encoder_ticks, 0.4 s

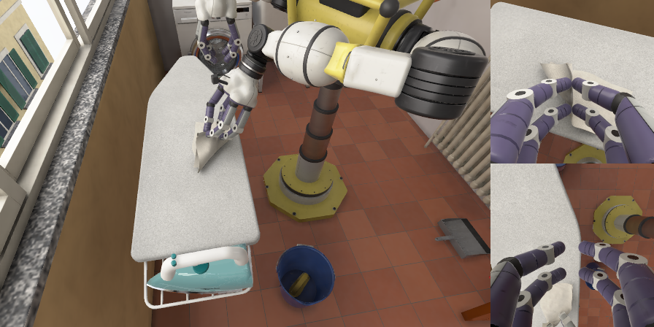R joints 115 48 -87 126 116 -98 -72, 469 -260 1066, 0 -1 -100, -88 47 0, 25, tips 29 -25 234, 29 25 234, -29 25 234, -29 -25 234. L joints 111 22 -103 117 -110 74 -3, 686 15 963, 55 -11 -83, -22 -97 -1, 0, tips 29 11 235, 29 -13 236, -29 -13 235, -29 12 236. Torso joints 555. Camera 1046 645 1632, -40 -51 -76, -79 62 0
3352,2594,1058,3478,3367,937,1225,25,29,-25,234,29,25,234,-29,25,234,-29,-25,234,3306,2302,881,3384,799,2890,2013,0,29,11,235,29,-13,236,-29,-13,235,-29,12,236,555

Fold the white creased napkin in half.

3353,2593,1058,3477,3367,936,1225,24,29,-25,234,29,25,234,-29,26,234,-29,-26,234,3289,2363,890,3404,808,2775,1805,0,29,2,232,29,-2,231,-29,-2,231,-29,1,231,554
